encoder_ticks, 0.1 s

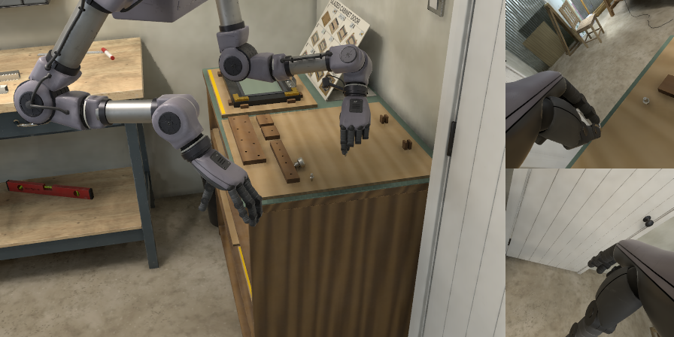R joints -42 14 136 0 -58 8, 256 -318 173, -1 -10 -100, 100 5 -2, 96, tips 15 -12 123, 26 105 124, 5 106 125, -16 106 122, -40 102 103. L joints 4 -6 98 31 -94 -76, 412 136 104, 0 0 -100, -17 99 0, 0, tips 15 -39 125, 21 -55 126, 5 -43 68, -12 -41 60, -27 -39 55. Torso joints 678. Base. Camera 652 -1211 843, -31 81 -51, 94 33 -4
1569,2210,3596,2049,1389,2143,96,15,-12,123,26,105,124,5,106,125,-16,106,122,-40,102,103,2092,1984,3165,2397,975,1185,0,15,-39,125,21,-55,126,5,-43,68,-12,-41,60,-27,-39,55,678,0,0,2048

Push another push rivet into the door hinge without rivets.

1569,2205,3596,2049,1389,2139,96,15,-12,123,26,105,124,5,106,125,-16,106,122,-40,102,103,2070,2024,3195,2434,1005,1239,0,17,-45,123,20,-49,124,5,-44,69,-11,-41,60,-27,-39,55,678,0,0,2048
